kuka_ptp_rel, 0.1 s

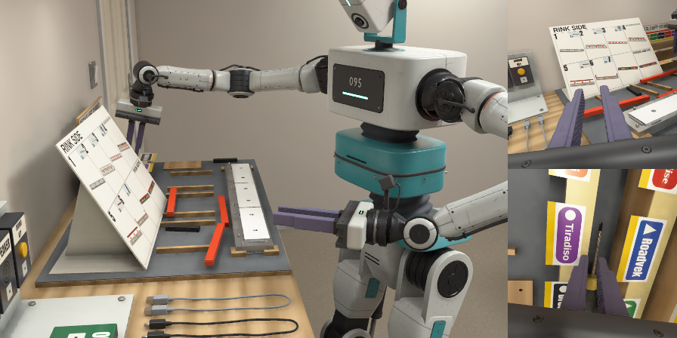R joints 73 60 -59 65 -113 89 -68, 562 -550 81, 19 -14 -97, 91 -35 23, 13. L joints 1 83 -38 119 -133 -28 15, 465 213 130, 70 -72 0, -72 -70 0, 24. Torso joints 400. Base. Camera 972 1128 531, -42 -86 -28, -90 44 -1

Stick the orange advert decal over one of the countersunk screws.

R: PTP_REL {A1 -2.25, A2 2.95, A3 0.40, A4 8.91, A5 -1.20, A6 -2.68, A7 6.32}
L: PTP_REL {A1 -0.08, A2 0.07, A3 0.04, A4 0.09, A5 0.15, A6 -0.03, A7 -0.17}
